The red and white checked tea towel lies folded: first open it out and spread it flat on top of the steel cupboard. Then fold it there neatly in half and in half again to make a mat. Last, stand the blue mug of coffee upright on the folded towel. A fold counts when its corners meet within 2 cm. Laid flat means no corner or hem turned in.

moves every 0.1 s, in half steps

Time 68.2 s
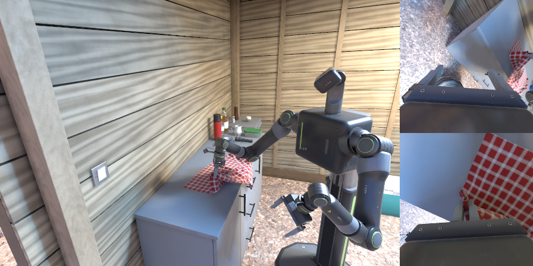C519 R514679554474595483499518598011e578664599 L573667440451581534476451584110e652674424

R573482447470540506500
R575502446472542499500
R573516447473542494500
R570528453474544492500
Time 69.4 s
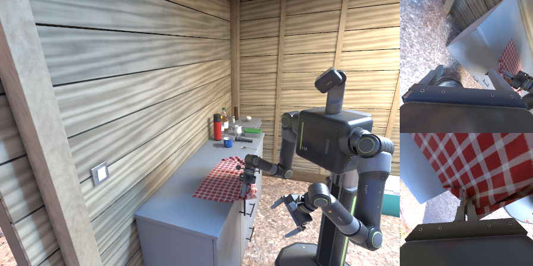C519 R552700529471587461567548557004e627687577 L573667440451581534476451584110e652674424

hold
hold
hold
hold
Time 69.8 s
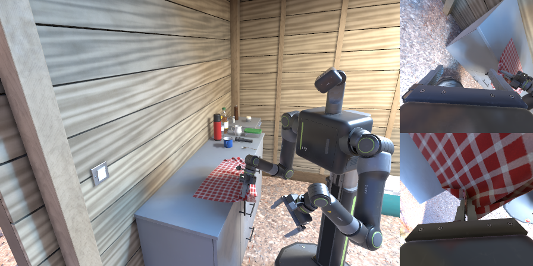C519 R553700529471587461567548557004e628687576 L573667440451581534476451584110e652674424

R501498501500502500500
R500498503
hold
hold
hold
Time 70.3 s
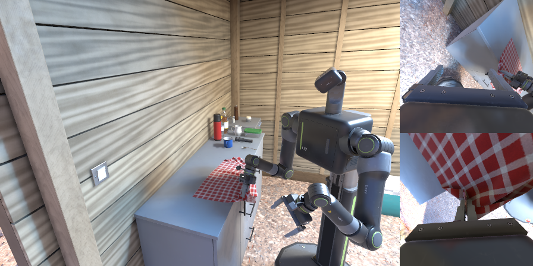C519 R552700529470587461567548557004e628687576 L573667440451581534476451584110e652674424

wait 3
R501500501500500500540
R501500501500500500540
R501498501500500500540
R501498501500500500540
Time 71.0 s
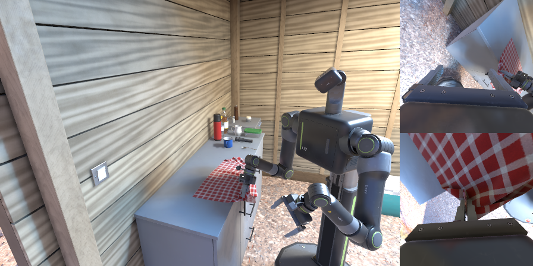C519 R552700529470587461567548557004e628687576 L573667440451581534476451584110e652674424

R503498500500500500540
R503500500500500500540
R501500501500500500529
hold
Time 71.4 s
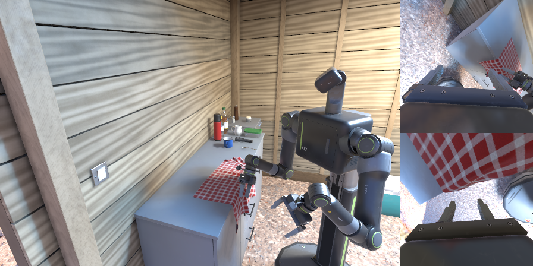C519 R552700529471587461567548557059e628687576 L573667440451581534476451584110e652674424

hold
hold
hold
hold
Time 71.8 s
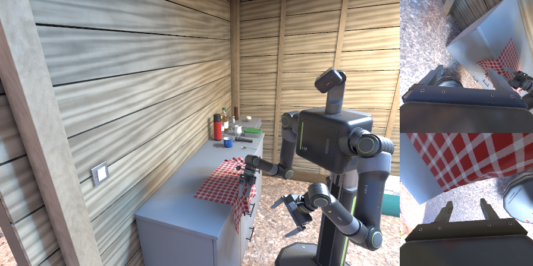C519 R552700529471587461567548557066e628687576 L573667440451581534476451584110e652674424

hold
hold
hold
R509478492
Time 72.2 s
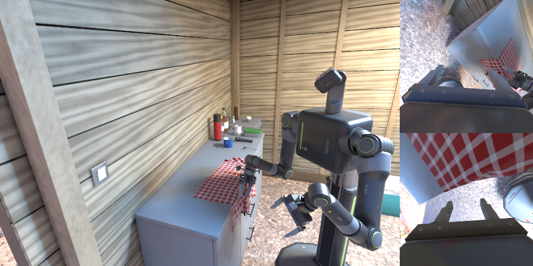C519 R552700529471587461567548557066e628687576 L573667440451581534476451584110e652674424

R518446481
R511432506506502503500
R492438553514504504500
R474456594521506505500
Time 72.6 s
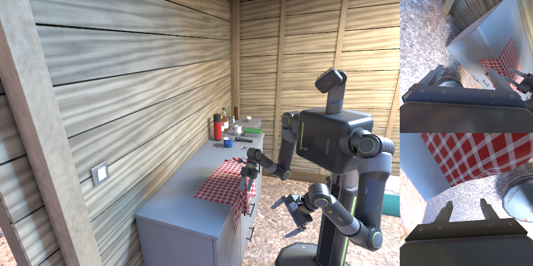C519 R554688532468589466567546558066e621686576 L573667439451581534476450583110e652674424

R466480617524510505500
R465494626525510507500
R468498626528510507500
R478500628529512506500
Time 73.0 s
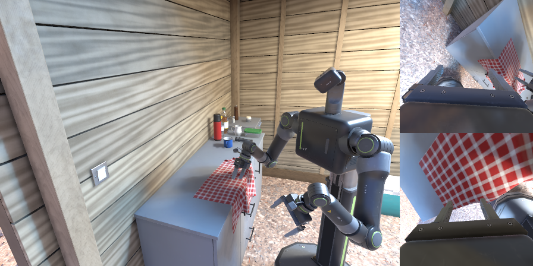C519 R546685559462592487570537561066e610678606 L573667440451581534476451584110e652674424

R488500627532514506500
R499500627534514505500
R508500628532514503500
R513502628533512500500
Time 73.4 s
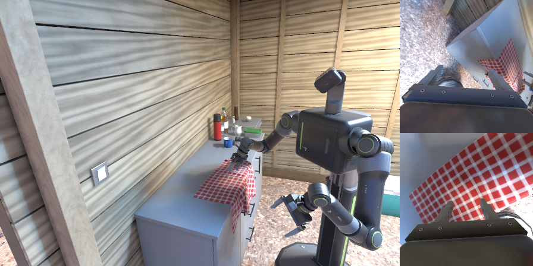C519 R544685584459591511575526561066e613663631 L573667440451581534476451584110e652674424

R516502628531512499500
R518502627527512500500
R519502626523512498500
R519500626520510495500
